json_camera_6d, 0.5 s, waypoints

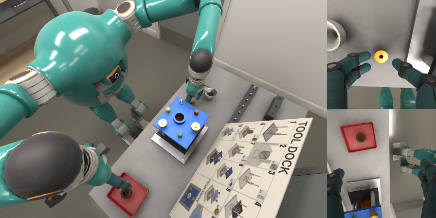R -150 150 393, -6 37 93, -78 -59 18, 126, tips 0 -75 146, 12 74 146, -12 74 147. L 130 -40 675, 6 47 88, -61 71 -34, 36, tips 0 27 145, 12 -26 146, -12 -26 146. Base. Camera 634, -6 -47 -88
{"right": {"position": [-0.150, 0.150, 0.393], "rotation": [-0.617, 0.716, -0.328, -0.785, -0.593, 0.182], "gripper": 0.126, "thumb": [0.000, -0.075, 0.146], "index": [0.012, 0.074, 0.146], "middle": [-0.012, 0.074, 0.147]}, "left": {"position": [0.130, -0.040, 0.675], "rotation": [0.787, 0.523, -0.328, -0.614, 0.714, -0.337], "gripper": 0.036, "thumb": [0.000, 0.027, 0.145], "index": [0.012, -0.026, 0.146], "middle": [-0.012, -0.026, 0.146]}, "base": [0.000, 0.000, 0.000]}

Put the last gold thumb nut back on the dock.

{"right": {"position": [-0.150, 0.151, 0.393], "rotation": [-0.617, 0.716, -0.328, -0.785, -0.593, 0.182], "gripper": 0.126, "thumb": [0.000, -0.075, 0.145], "index": [0.012, 0.074, 0.146], "middle": [-0.012, 0.073, 0.147]}, "left": {"position": [0.132, -0.026, 0.701], "rotation": [0.787, 0.523, -0.327, -0.614, 0.714, -0.336], "gripper": 0.037, "thumb": [0.000, 0.026, 0.146], "index": [0.012, -0.027, 0.146], "middle": [-0.012, -0.026, 0.146]}, "base": [0.000, 0.000, -0.001]}
